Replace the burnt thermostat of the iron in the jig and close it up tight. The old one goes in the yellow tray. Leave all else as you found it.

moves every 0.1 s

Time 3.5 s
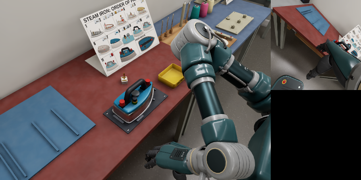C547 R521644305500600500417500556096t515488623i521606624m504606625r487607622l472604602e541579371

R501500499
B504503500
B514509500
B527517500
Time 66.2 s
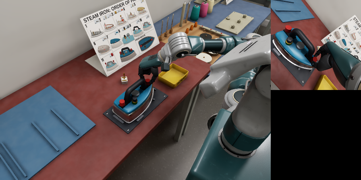C547 R513651408500600501408500538007t516532624i516563625m507545564r490542557l478542552e615617417

Rt500511497l500500499
Rm500500499
hold
hold
Rt500511497i502489497r500500499
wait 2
Rt501513496
Rt501514496i502487496
R500500498
hold
Rt500512497i501490497
Rt500507498i501494498
Rt500506498i500495498
Ri500495499m499500501r500500501l501500501
Rm499500502
Rr500499501l501499501
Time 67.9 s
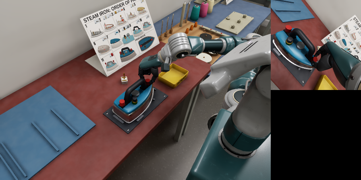C547 R513651407500600501408500538007t516532624i515563625m506545564r490543557l478542552e615617417

hold
Rt500503499i500497499
Rt500501500i500499500m500500499r500501500l500501500
Rt500499500i500501500
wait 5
Rt500501500
hold
hold
R500499499500504500500
R500499499500514500500
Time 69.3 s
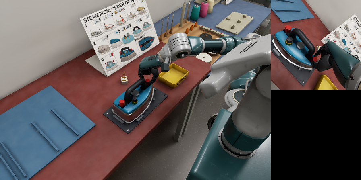C547 R513651408501600501408500540009t515530624i515564625m506545563r490543557l478542552e615617417

R500500499500521500500
R500500499500523500500
R500499499501523500500i500499500
R500499499501523500500
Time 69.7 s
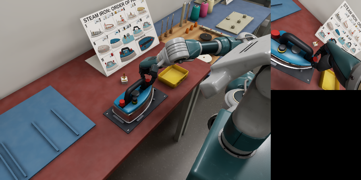C547 R514651408500600501427500568009t515530624i515564625m506545563r490543557l478542552e608618420

R500499499500523500500
R500499499500523499500t501501499
R500500499500524499500
R500500498501519500500
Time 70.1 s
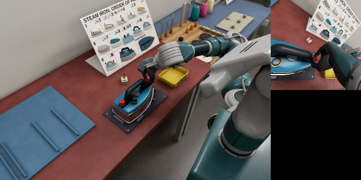C547 R514651408501600500454500589010t515530624i515564625m506545563r490543557l478542552e596619424

R500499498501510500500t502502500
Rt502503500
R501500499500500499500
hold
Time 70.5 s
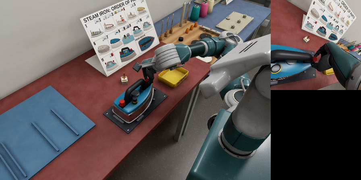C547 R514651408501600501462500593009t517531624i515564626m506544563r490543557l478542552e593619425

Rt500502500
hold
hold
Rt499502499
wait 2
Rt499500500i501494500m500499511r500497509l501497508
Rt499499500
Rt499502500i500497499
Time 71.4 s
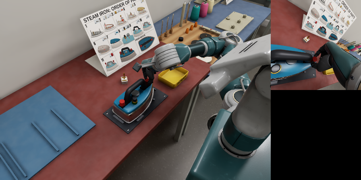C547 R514651408501600501462500593008t516530624i516563626m506543572r490540564l479539558e593619425

Rt500508498i501493497m500501501r500501500l500501500
Rt500513497i501489496m500500497r500500497l500500497
Rt500507498i501493498r500500497l501500497
Rt500505499i501495499m500500497r500500497l501500497
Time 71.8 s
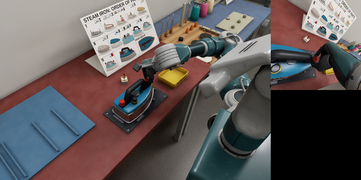C547 R514651408501600501462500593007t516531624i515562625m506544572r490540563l479539557e593619425

Rm500500497r500500497
Rm500500497r500500497l500500498
Rm500500497r500500497l500501498
hold
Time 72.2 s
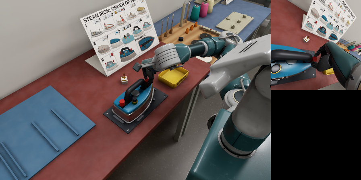C547 R514651408501600501462500593007t516531624i516562626m506544568r490540559l479540554e593619425

Rm500500497r500501499l500501499
hold
hold
hold
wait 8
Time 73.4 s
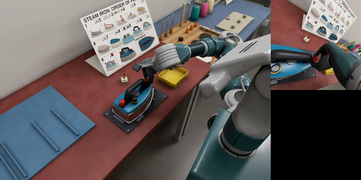C547 R514651408501600501462500593007t516531624i516562626m506544565r490541559l479541553e593619425

R500499499500495500500
R500499499500485500500
R501500498500477500500
R501500498500474500500t500506498r499501499
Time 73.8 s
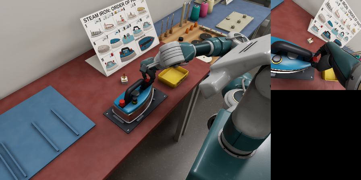C547 R514651408501600501441500581007t516531624i516563626m506544565r490541559l479541553e600619423

R500499499500472500500t500507498i501492497m500501499l500501499
R500499499500471501500t499508498i501490497r500501498
R500499498500470501500t499510497i501489496m500501499r500501498l500501498
R500499498500471500500t500511497i502488497m500500499
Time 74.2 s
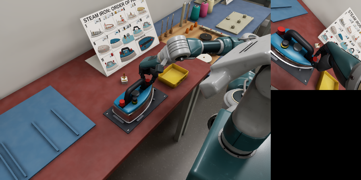C547 R514651408501600501412500548007t516532624i515562625m507545564r490543557l478542551e612618418

R500499499500481501500t500512497i502487496m500500499r500501499
Rt501512496
Rt501510497i502489496m500500499
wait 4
R500498499
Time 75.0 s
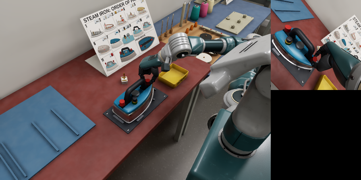C547 R514651408500600501408500538007t516531624i516562625m507545563r490543556l478542551e616618417

hold
R500497498t500511497
Rt500513496i501488496
R500500499
hold
R500499499i502488496
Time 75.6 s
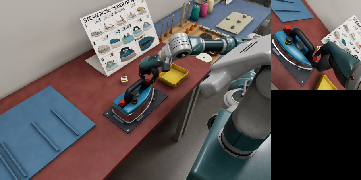C547 R513651408500600501408499538007t516532624i515562625m507545563r490543556l478542551e616617417

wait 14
Rt500507498i501493498
Rt500501500i500499500
Rt500499500i500501500
hold
hold
Ri500499500
Rt500502500
hold
hold
Rt500502499
Rt500503499
hold
Rt499503499i500498499
hold
Ri500497499m500499511r500497509l501497508
Rt500507499i501493499m500499509r500497507l501498507
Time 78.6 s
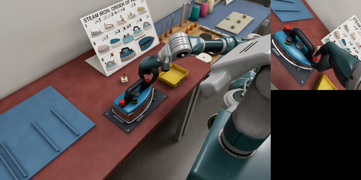C547 R513651408500600501408499538008t516530624i515563625m507544565r490542559l479541553e616618417

Rt500508498i501492498m500500503r500500502l500500502
Rm500500497r500500497l500500498
Rt500508498r500500497l500500498
R500499498m500500497r500500497l500501498
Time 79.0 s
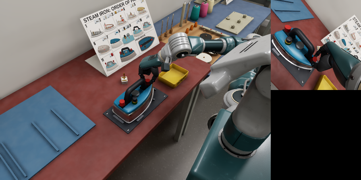C547 R513651408500600501408499538007t516531624i515561625m507543568r490541560l479540555e616618417

Ri501493498m500500497l500501498
hold
Rm500500497r500501498l500501498
hold
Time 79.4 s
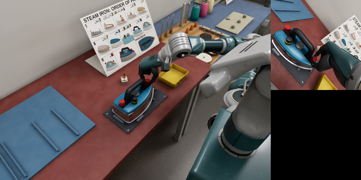C547 R513651408500600501408499538007t516531624i515562625m507544565r490541558l478541553e615618417

hold
Rm500501499r499501499l500500499
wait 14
Rt500504499i501496499
Rt500501500i500499500
Rt500499500i500501500
Rt500498500i500501500
Rt500498500i500502500
Rt500497500i500503500
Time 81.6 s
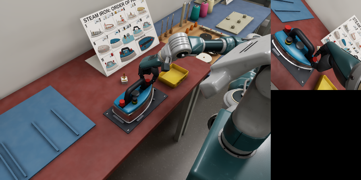C547 R513651408500600501408499538011t516529624i515564625m507545563r489543556l478542551e615618417

Rt500498500m500500501
Rt500498500i500502500m500499505r500499504l500500503
Ri500502500m500499506l500499504
Rm499500506r500498507l501498506
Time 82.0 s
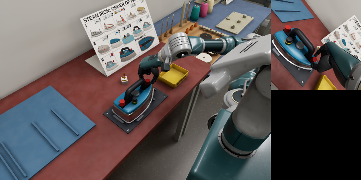C547 R513651408500600501408499538014t515526624i515567625m507544567r490542559l478541554e615618417

Rm499500502l501499503
Rm500500502r500499505
Rm500500502r500500502l500500502
Rm500501503r500500502
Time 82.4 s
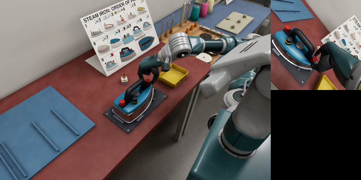C547 R513651408500600501408499538015t515526624i515568625m506544571r490540565l478540558e615618417

Rm500500502
Rm500500502
Rm500500502l501499501
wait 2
R500500499500506500500m500500501
R500500499500518500500
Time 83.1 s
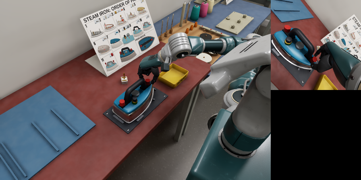C547 R514651408500600501409500542015t515526624i515568625m506544574r490540566l479539560e615618417

R500499498500527500500
R500499498501530501500
R500499499501528501500
R500500499500526500500
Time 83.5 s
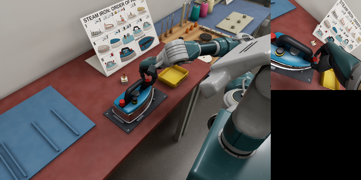C547 R513651408499600501433498574015t515526624i515568625m506544574r490540566l479539560e605619421

R500500499500525500500
R500499498500522500500
R500499498500519499500
R500500498500517499500
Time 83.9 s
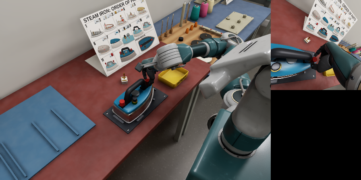C547 R513651408499600501461499592015t515526624i515568625m506544574r490540566l479539560e594621424

R500500498501517500500
R500499499501516500500
R500499499500515500500
R500500498500514500500
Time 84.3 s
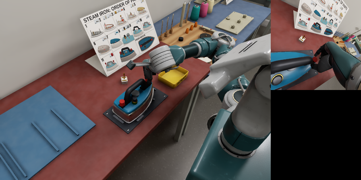C547 R513651408499600501485499599015t515526624i515568625m506544574r490540566l479539560e586619426

R501499498500512500500
R500499499500510500500
R500499499500510500500
R500499498500511500500
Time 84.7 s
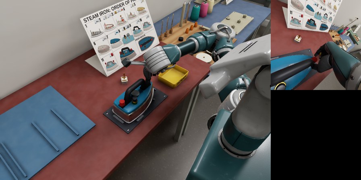C547 R513651408499600502502499600015t515526624i515568625m506544574r490540566l479539560e583610426

R500499498500511500500
R500500499500510500500
R500500499500510500500t501500500
R499499499500513500500
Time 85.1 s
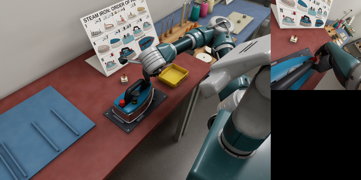C547 R514651408500600501518499598016t513525624i515568625m506544574r490540566l479539560e579603425

R499499499500519500500
R499499498500523500500t504500500
R500500499500499500500
Rt508500501
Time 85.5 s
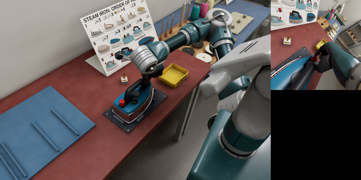C547 R514651408500600501534499594015t511526624i515568625m506544574r490540566l479539560e576596423

Rt508500501
hold
hold
R499500498500492500500t506501500
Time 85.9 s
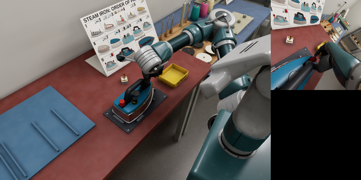C547 R514651408500600501530499595016t514525625i515568625m506544574r490540566l479539560e577596423

R499500499500484500500t506501500e515501500
R499500499500481500500t506501500e519497498
R499499498501480500500
R499499498501480500500
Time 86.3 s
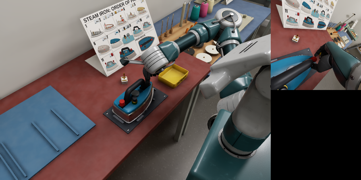C547 R514651408500600501504499600015t517526624i515568625m506544574r490540566l479539560e584596423

R500500499500482500500
R500500499500489500500t501500500
Rt500499500
Rt497499500
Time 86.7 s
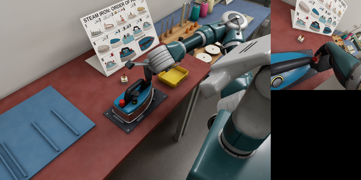C547 R514651408500600501486499599015t519526624i515568625m506544574r490540566l479539560e589598423

Rt496499500
Rt497502500i500498500
Rt498505500i500496500
Ri500496500
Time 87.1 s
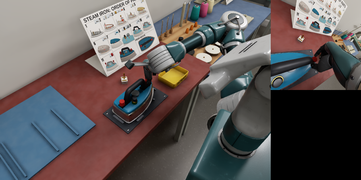C547 R513651408500600501486499599012t515528624i515566625m506544574r490540566l479539560e589598423

Rt500505500i500496500
Rt500504500i500496500
Rt500499500i500495500
Rt500502499i500498499
Rt501507498i501495498m500500498r500500498l500500499
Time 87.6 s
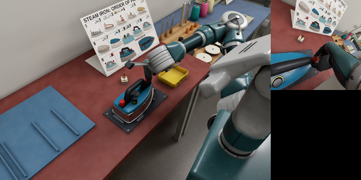C547 R513651408500600501487499599008t515530625i515562625m506544574r490540566l479539560e589598423

Rt501511497i501492497m500500497r500500497l500500497
Rm500500497l501500497
Rm500500497r500500497
Rm500500497r500500497l501500497
Rm500500497
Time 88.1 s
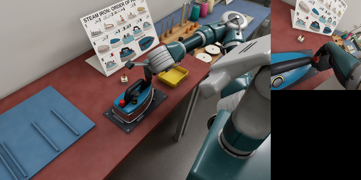C547 R514651408500600501487499599006t515532624i515562625m507544570r490540562l480539556e589598423

Rm500500497r500500497l500500498
Rm500500497r500501497l500500498
hold
Rm500500497r500501497l500501498
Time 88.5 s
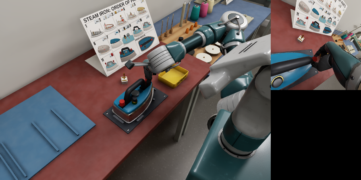C547 R514651408500600501487499599006t515532624i515562625m507544566r490541559l479539553e589598423

hold
hold
Rm500501498r500501499l500501500
hold
hold
Rr500501499l500501499
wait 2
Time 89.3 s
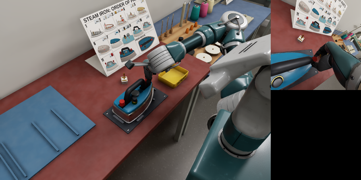C547 R514651408500600501487499599007t515532624i515562625m507545563r490543556l479542551e589598423

R500499498500497500500
R500499498500490500500
R501499499500486500500
R501499499500485500500
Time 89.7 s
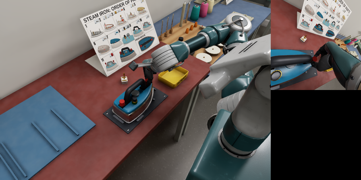C547 R514651408500600501472499596007t516532624i515562625m507545563r490543556l479542550e593600423

R500499498500484500500
R500499498500484500500
R500499499500485500500
R500499499500485500500
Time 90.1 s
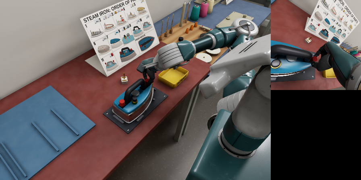C547 R514651408500600501450499587007t516532624i515562625m507545563r490543556l479542550e600604422

R500499498500485500500
R500499498500485500500
R500499499500484500500
R500499499500484500500t499508498r500501500
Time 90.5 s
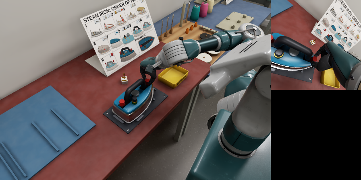C547 R514651408500600501431499573007t516532624i515562625m507545563r490543556l479542550e607608420

R500499498500485500500
R500499498500485500500
R500499499500485500500
R501499499500485500500
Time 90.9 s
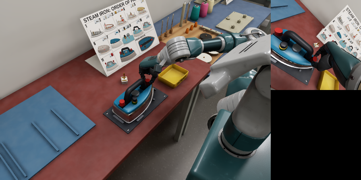C547 R513651408500600501417500555007t515532624i515562625m507545563r490543556l479542550e612612418

R501499499500485500500
R500499499500485500500
R500499498500488500500
hold
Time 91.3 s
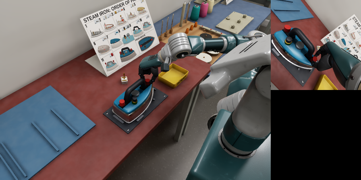C547 R513651408500600501408500538007t515532624i515562625m507545563r490543556l479542550e616614416

hold
R500499498500500500500
hold
Rt500504499i501496499
Rt501500500i500499500
Rt500499500i500501500
Rt500498500i500501500
Rt500498500i500502500
Rt500497500i500503500
